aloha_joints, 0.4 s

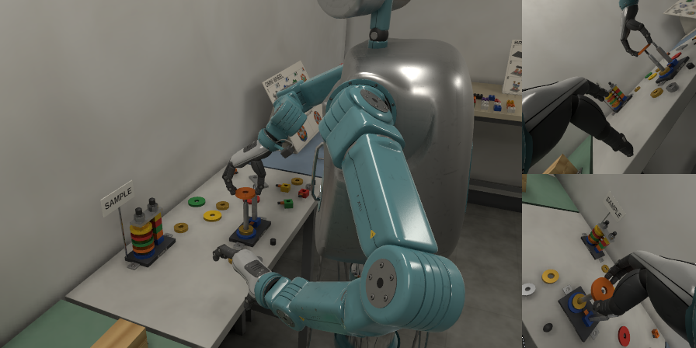R joints 65 22 -89 132 24 -100 85, 350 -18 150, 2 -2 -100, 97 25 2, 48, tips 15 15 124, 21 78 126, 4 78 126. L joints -52 60 -6 125 53 24 -22, 274 250 82, 55 -33 -77, -66 40 -64, 96, tips 15 12 123, 21 -106 124, 4 -106 125. Torso joints 353. Base. Camera -36 970 710, 30 -85 -44, -94 -33 0
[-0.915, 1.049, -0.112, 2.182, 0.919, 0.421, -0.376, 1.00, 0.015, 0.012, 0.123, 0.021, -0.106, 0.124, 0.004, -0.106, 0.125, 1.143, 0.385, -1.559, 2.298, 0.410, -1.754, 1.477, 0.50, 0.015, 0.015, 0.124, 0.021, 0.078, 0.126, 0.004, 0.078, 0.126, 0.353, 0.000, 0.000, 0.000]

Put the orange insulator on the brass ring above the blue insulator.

[-0.914, 1.049, -0.112, 2.182, 0.919, 0.421, -0.375, 1.00, 0.015, 0.012, 0.123, 0.021, -0.106, 0.124, 0.004, -0.106, 0.125, 1.123, 0.390, -1.579, 2.283, 0.378, -1.732, 1.478, 0.35, 0.015, 0.019, 0.124, 0.021, 0.077, 0.126, 0.004, 0.075, 0.125, 0.353, 0.000, 0.000, 0.000]
